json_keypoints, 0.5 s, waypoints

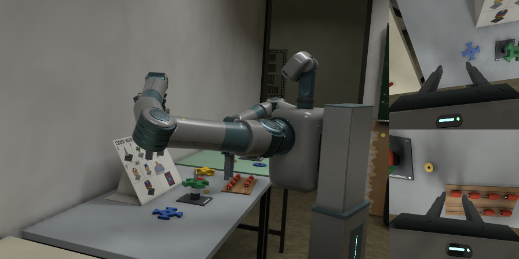R 486 -118 73, 0 0 -100, 34 -94 0, 52. L 400 444 263, 0 0 -100, 34 -94 0, 75. Base. Camera -627 1360 540, 67 -73 -13, -73 -68 4
{"right": {"points": [486.0, -117.9, 192.6, 473.7, -84.2, 72.6, 498.5, -151.8, 72.6]}, "left": {"points": [400.1, 444.8, 383.3, 416.5, 400.0, 263.4, 383.9, 488.8, 263.1]}, "base": [0.0, 0.0, 0.000]}

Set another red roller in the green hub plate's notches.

{"right": {"points": [485.5, -125.8, 181.8, 469.5, -93.7, 61.8, 501.1, -158.4, 61.8]}, "left": {"points": [400.1, 444.7, 383.2, 416.4, 400.0, 263.3, 383.8, 488.8, 263.1]}, "base": [-0.2, 0.1, 0.000]}
